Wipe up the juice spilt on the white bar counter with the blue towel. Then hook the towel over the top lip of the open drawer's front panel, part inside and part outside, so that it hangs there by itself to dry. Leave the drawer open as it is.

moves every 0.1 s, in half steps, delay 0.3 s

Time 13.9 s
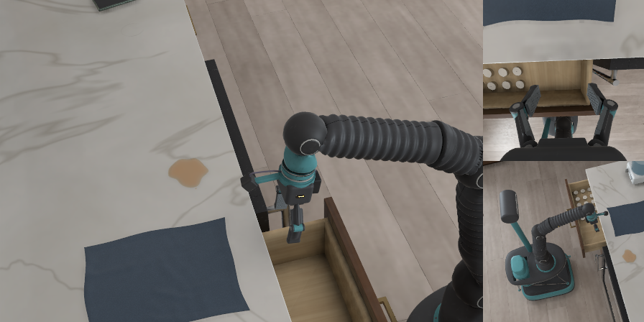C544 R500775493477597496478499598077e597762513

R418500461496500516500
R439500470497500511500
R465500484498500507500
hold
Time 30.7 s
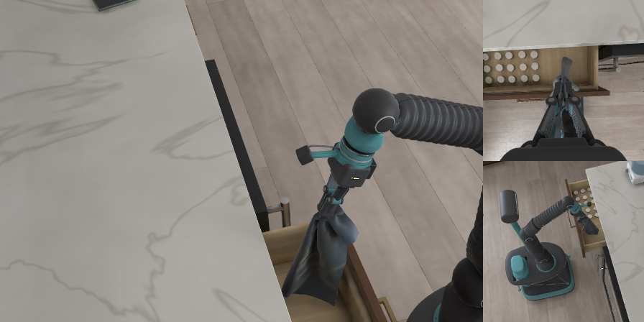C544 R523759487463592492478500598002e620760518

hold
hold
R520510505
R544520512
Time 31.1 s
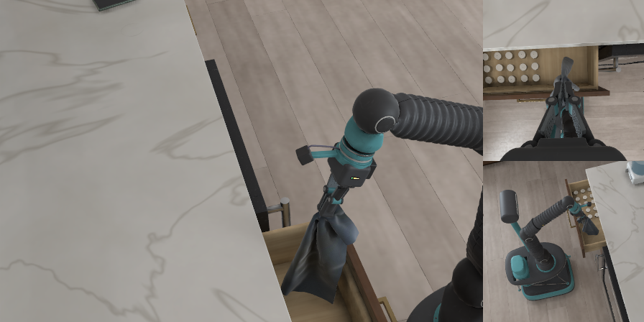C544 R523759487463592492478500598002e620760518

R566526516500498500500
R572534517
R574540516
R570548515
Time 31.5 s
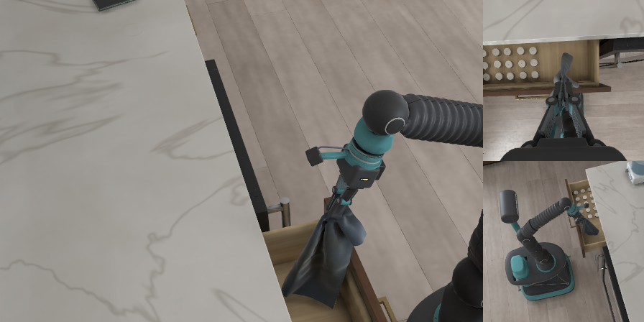C544 R531763489463592491478500598002e629761521

R563556513
R557562512
R548568511
R542574510
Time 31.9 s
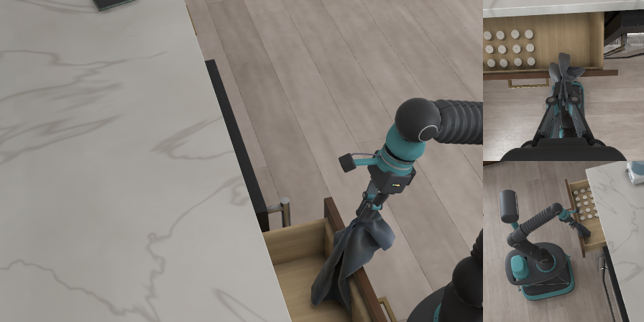C544 R546773493463592491478500597002e646766528

R535576510
R529576507
R515576502
R504574499
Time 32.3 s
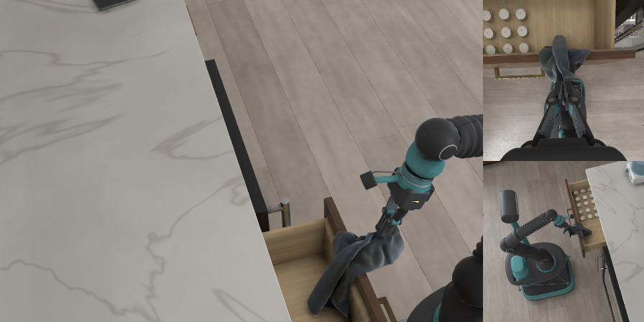C544 R555789495463592491478500597002e659771534

R493572498
R485568498
R479560497
R476550496
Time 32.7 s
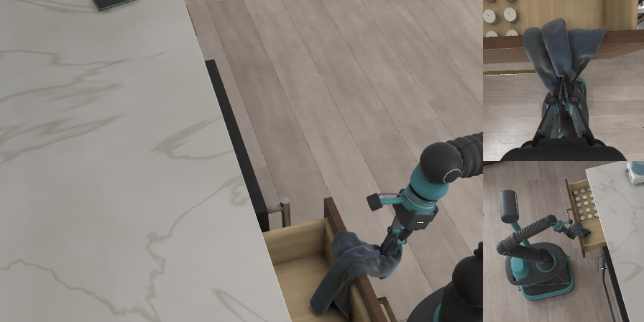C544 R556805495463593491478500597002e663774537

R476538494
R478528493
R485516498
hold
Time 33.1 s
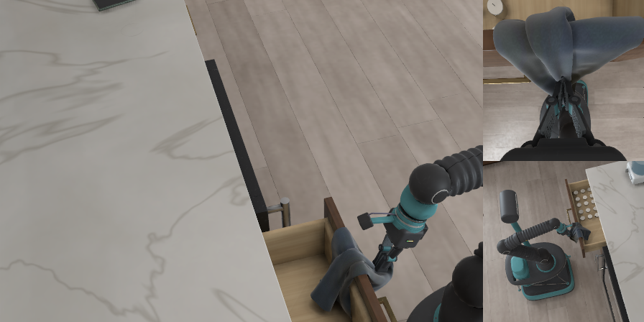C544 R551816494464593491478500597002e661773535

hold
hold
hold
hold
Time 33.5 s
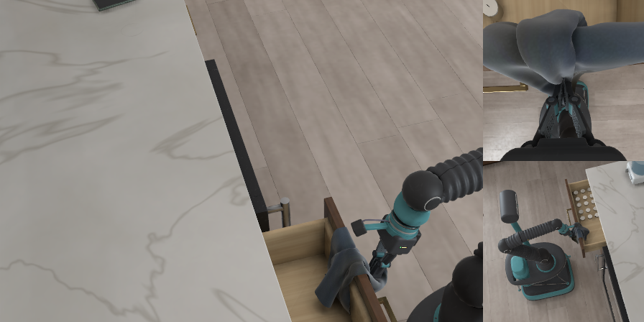C544 R549818494463593491478500597002e660772534

hold
hold
hold
hold
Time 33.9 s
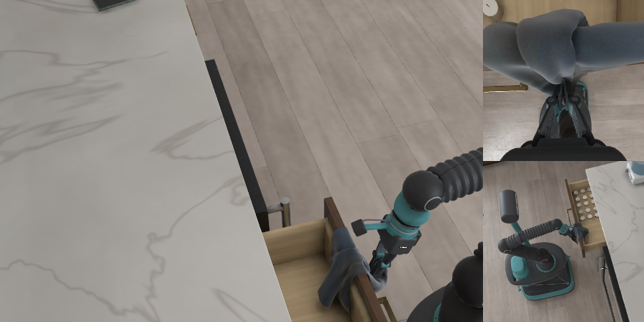C544 R549818494463593491478500597002e660772534

hold
hold
hold
hold
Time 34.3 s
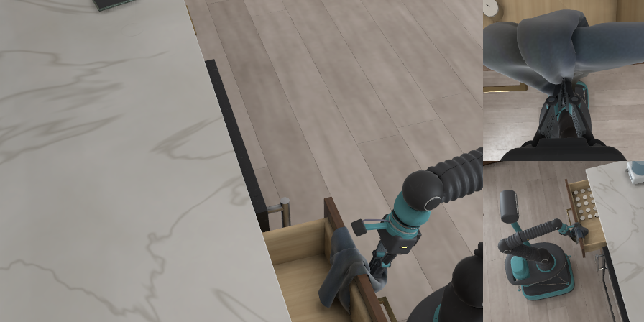C544 R549818494463593491478500597002e660772534

hold
hold
hold
R500500500500500500540
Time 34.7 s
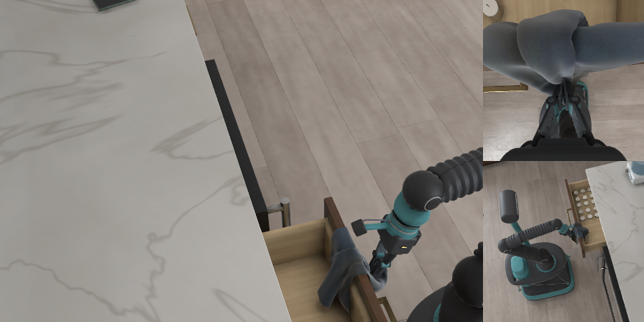C544 R549818494463593491478500597002e660772534

R500500500500500500540
R500500500500500500540
R500500500500500500540
R500500500500500500540
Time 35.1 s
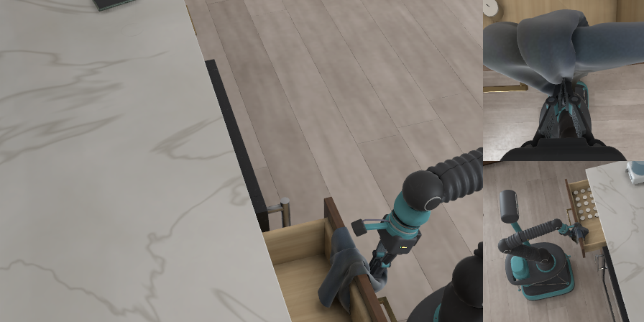C544 R549818494463593491478500597002e660772534

R500500500500500500529
hold
hold
R506496500
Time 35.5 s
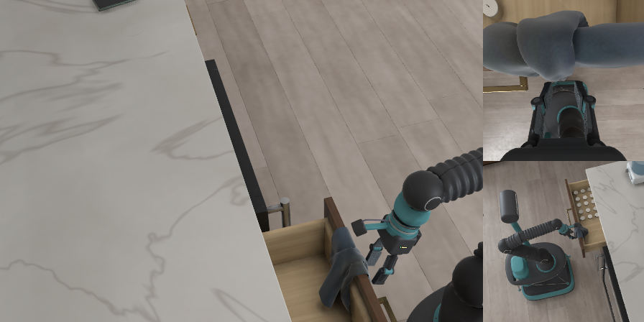C544 R549818494463593491478500598050e660772534

R519486503
R533472506
R539462509
R537450509
